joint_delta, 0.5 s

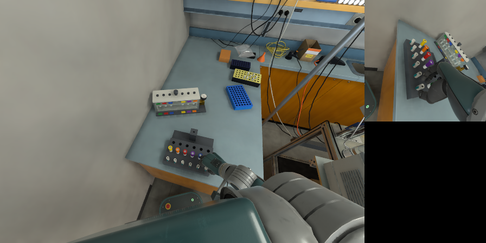R joints -49 40 -6 135 14 -38 6, 238 -166 71, 6 1 -100, 88 47 6, 25, tips 16 26 125, 24 66 125, 6 67 125, -10 40 66, -21 39 59. Torso joints 910. Base. Head -13 58. Camera 117 -20 737, 52 -11 -85, -22 -98 0

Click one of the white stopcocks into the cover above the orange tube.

R508494490481497513495496t499502500i500499500m500499500r500500500l501500500 B500500500 E500500
